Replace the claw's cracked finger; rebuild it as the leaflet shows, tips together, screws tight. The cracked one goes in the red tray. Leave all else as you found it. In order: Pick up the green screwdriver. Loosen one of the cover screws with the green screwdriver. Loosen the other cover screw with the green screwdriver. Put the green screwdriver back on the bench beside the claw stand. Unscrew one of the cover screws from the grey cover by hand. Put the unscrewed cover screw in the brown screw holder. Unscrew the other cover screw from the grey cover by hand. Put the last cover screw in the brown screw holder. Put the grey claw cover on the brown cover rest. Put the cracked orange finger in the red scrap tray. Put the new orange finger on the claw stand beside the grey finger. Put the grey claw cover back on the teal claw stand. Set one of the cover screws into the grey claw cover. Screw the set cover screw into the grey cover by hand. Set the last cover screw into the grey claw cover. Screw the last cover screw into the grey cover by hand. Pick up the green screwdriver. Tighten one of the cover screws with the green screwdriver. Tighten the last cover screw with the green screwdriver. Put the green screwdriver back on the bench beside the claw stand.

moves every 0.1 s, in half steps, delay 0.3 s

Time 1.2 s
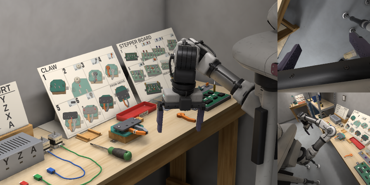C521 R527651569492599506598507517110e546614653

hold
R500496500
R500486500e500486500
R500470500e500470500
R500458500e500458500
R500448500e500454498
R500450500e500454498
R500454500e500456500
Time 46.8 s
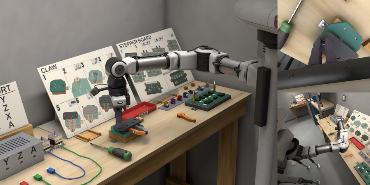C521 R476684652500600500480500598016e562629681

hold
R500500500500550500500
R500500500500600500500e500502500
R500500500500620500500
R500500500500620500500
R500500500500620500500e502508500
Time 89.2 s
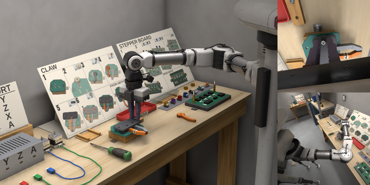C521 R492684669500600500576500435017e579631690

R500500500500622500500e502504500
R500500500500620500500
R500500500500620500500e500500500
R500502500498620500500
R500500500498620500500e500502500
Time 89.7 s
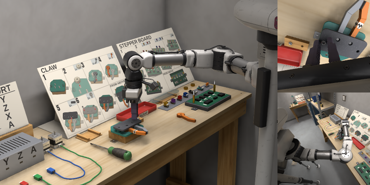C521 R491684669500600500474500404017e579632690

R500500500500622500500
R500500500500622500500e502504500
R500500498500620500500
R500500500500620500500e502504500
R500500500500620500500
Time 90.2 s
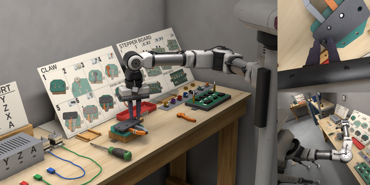C521 R491684669500600500402500482017e579633690

R500500502500614500483
R500500500500572500500
R500500500500526500500e498496500
hold
hold
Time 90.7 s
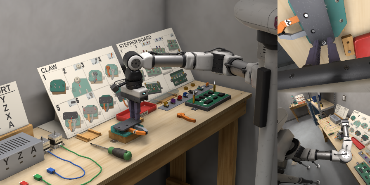C521 R491684669500600500439500579017e579635689

hold
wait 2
R500500500500450500500
R500500498500400500500e504492502
R500500498500382500500
R500500498500380500500e500494500
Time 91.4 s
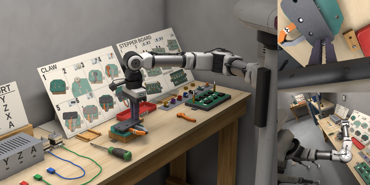C521 R491684669500600500449500586009e579635690

R500500498500378500500
R500500498500378500500e504490502
R500500498500380500500
R500500498500380500500e500496500
R502500498500378500500
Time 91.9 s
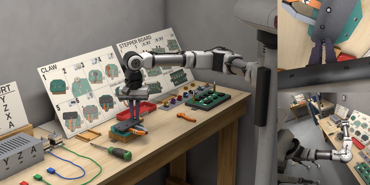C521 R491684669500600500401500511009e579633690

R502500498500378500500e498494500
R502500500500380498500
R502500500500380498500e498494500
R500500500500378500500
R500500500500378500500e498492500
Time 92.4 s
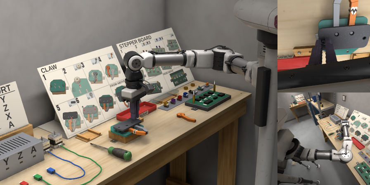C521 R491684669499600500457500410009e579632690

R500500500500380500500
R500500500502380500500e498490500
R500500500502380500500
R500500500500380500500
R500498500500378500500e500498500
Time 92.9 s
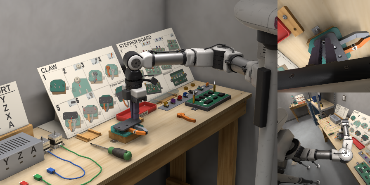C521 R491684669500600500563500422009e579631690

R500498500500378500500
R500498500500380500500e500494500
R500500500500380500500
R500500500500378502500e504492502
R500502500500378502500
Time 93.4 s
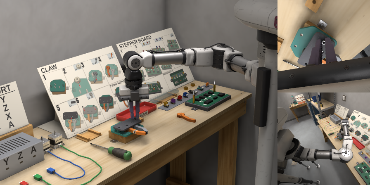C521 R491684669500600500597500523009e579630690

R500500500502380500500e502500500
R500498500500388500500
R500500500500428500500
hold
R500500500
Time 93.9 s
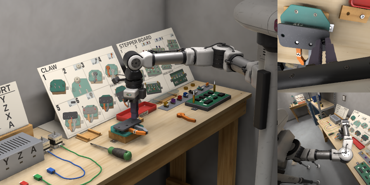C521 R491684669500600500522500598009e579629690

R500500500500500500500
hold
R500500500
R500498500
R500496500e502488502
R500496500
R500494500
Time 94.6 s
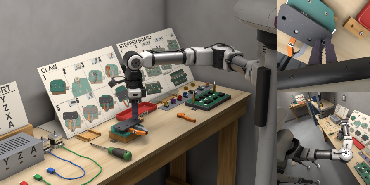C521 R491684669500600500490500600009e579629690

R500492500
R500492500
R500492500
R500492500
R500494500
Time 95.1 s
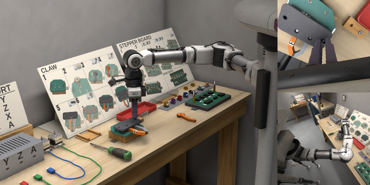C521 R491682669500600500490500600009e579627690

hold
hold
hold
R500490506500508500500
R499480516500520500500
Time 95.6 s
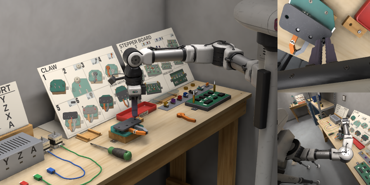C521 R491681669500600500490500600009e579627690

R493484542500548500500
R488496563500574500500e502496500
R487512573500584500500e500502500
R489526567500578500500e496510500
R491542549500556500500e496518500
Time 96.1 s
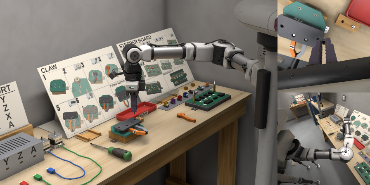C521 R491678673500600500508500600009e579626690

R494554530502534500500
R497548514502516500500
R500536504
R500522498
R500508498500500500500
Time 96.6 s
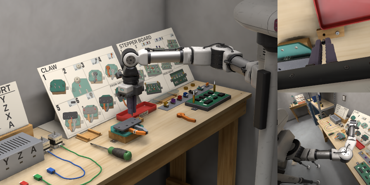C521 R488688689500600500564500577009e578629690

hold
hold
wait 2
R500504500
R500510500
R502512500
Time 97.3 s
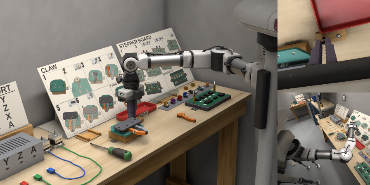C521 R488691689500600500565500576009e578632690

R502512500
R500512500
R500512500
R500510500
R500508500
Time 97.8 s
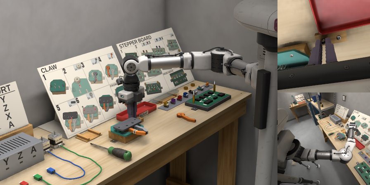C521 R488694689500600500565500576009e579633690

R500506500
hold
hold
R500502500500500500511
hold
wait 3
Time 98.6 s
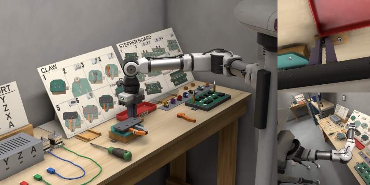C521 R488696689500600500565500576009e579635690

hold
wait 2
R500478500e504480502
R500452500500502502500
R500428498498510502500
R500418494498520502500
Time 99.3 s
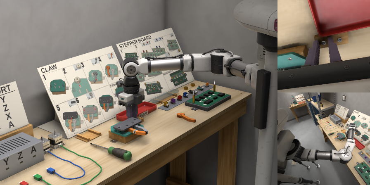C521 R488696689500600500565500576020e579635690

R499426490494542502500
R499442486490566503500e506476502
R497466484488582503500e512488503
R497488482486588503540e514500505
R497500480482590501540e516512505
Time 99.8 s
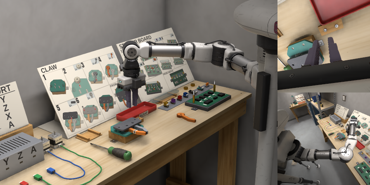C521 R488677687498600497581504559020e579627690

R495498480482590501540e514508505
R496502478480590499540e512516507
R495498480478590497540e512510505
R497498480476590494534e512506505
R497500480476590492500
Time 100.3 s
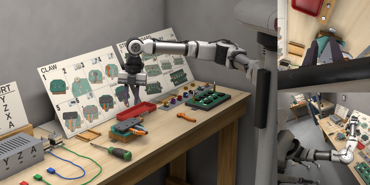C521 R487674682489599488598508480034e583627691

R497500480475588490500
R495498482473588490500e512506505
R495500480471588488500
R497498480471586486500
R497498482469586484500
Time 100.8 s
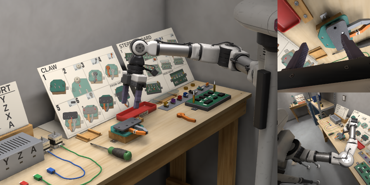C521 R486674676481596479550491414076e586630692

R497500480467584482500e516502503
R497500480465584482500
R495498480465582480500
R495498480463582477500e514506501
R497498482461582477500e516502503
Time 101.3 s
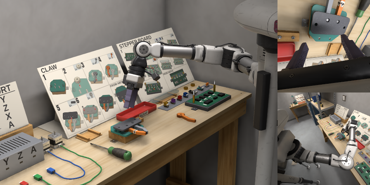C521 R485674671474592470472463411076e590631693

R497498482460580475500e516504503
R497500480460578473500e516502503
R495496480458578473500e516496503
R497498480456576471500
R497496480456574469500
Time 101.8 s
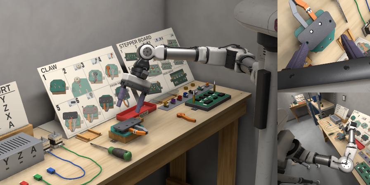C521 R484673666467586461415455473076e593633694

R497500482456572469500
R497510484460562471500e510502501
R497520488466550476500e506506500
R499530490479530485500e506510500
R500534496490512493500
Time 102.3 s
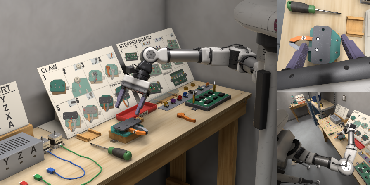C521 R484673661460579454412480542076e597632694

R500518500
R500506500
hold
hold
R500518500e500502498
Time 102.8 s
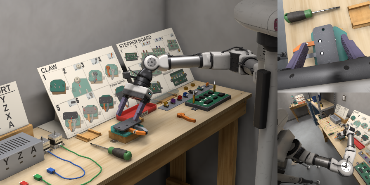C521 R483679659458576451424500565076e598635694

R500536500502500500500e500506498
R500538500
R500530500
R500514500
hold
hold
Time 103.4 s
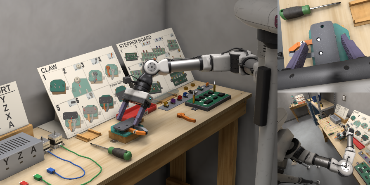C521 R483685659458577451424500565076e598637694

R500500500500500500465
hold
hold
hold
hold
hold
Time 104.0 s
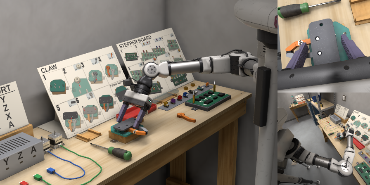C521 R483687659458577451424499565076e598638694

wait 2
R500492500
R500480500
R496464500
R486456501
R450466503
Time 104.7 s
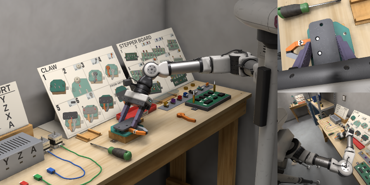C521 R483686659458577451424499565055e598637694

R411484506e413490482
R387496506e390492470
R383504508e388500460
R393518509e397506455
R411534506
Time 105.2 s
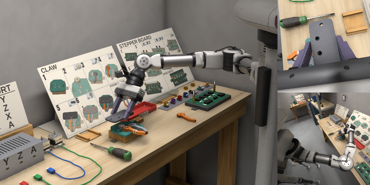C521 R476678659458577451424500565055e588634692

R437552506
R462562503
R482558505
R494546502
R500526502
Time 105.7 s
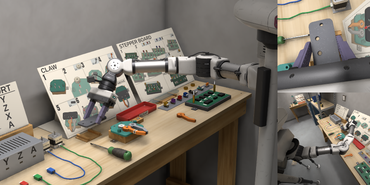C521 R448685661459577451423500564055e562637681

hold
hold
R500500500
hold
R500504498
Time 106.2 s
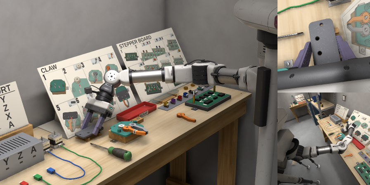C521 R446695662458577452424499565055e559642678

R500508498
R502510498
R502510498500500500511
R500506500
hold
hold
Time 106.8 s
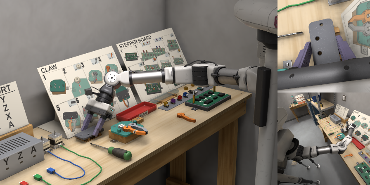C521 R446696661458577452424499565055e560643678

hold
hold
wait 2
R500478500
R500454500e502474506
R502432500e503460510
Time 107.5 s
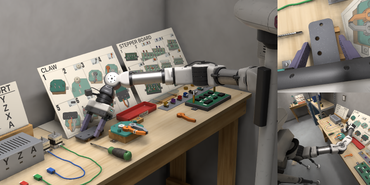C521 R446697661458577452424499565066e559643678

R504420498504494502500e505454510
R510428499515480513500e513458515
R514442497528464524500
R520470495542450531500
R524490494552440534460
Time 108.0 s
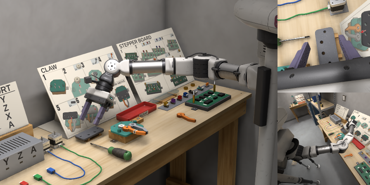C521 R446681661458577452422496562066e560636680

R527502492554434534460
R528502494554432532460e529488516
R528502494554432530460e531482516
R528502494554430528471
R526502494555430524500
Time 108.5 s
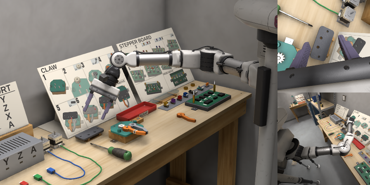C521 R452676660457583464411455505057e567631685

R526500494555430522500e519478509
R527502492557430518500
R528502494557428516500
R528502494555428514500e520478507
R526500494555428512500e516470505
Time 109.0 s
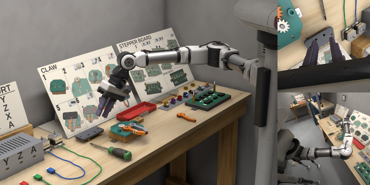C521 R459676658455587478440452436026e574627688

R526500494558428508500e512468503
R526500494558428506500e510464501
R528500494556428502500e508460499
R528500494556428500500e506458496
R526500494556428498500e504456494
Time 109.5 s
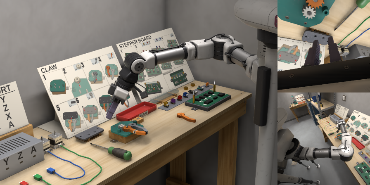C521 R466677656454588494502495400020e579619690

R526500494559428494500
R528500494559428492500
R529500492557428490500e499448486
R526498494557430486500e495448484
R526498494557430484500e497476492
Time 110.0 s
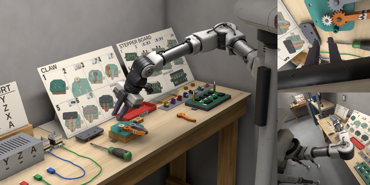C521 R475677655453588512568544441020e581608689

R528500494557432482500e496494496
R528500494557432480500e498502500
R528498494558432476500e496506500
R526500494558434474500e494506500
R524510494552442475500e490502497
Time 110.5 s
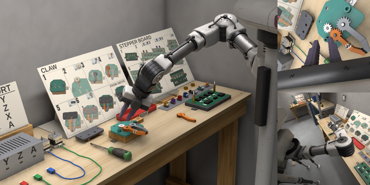C521 R481676653453584525588546512020e581599686

R520518495542454479500e485492491
R510526497525472486500
R504532498511488493500
R502522500
hold
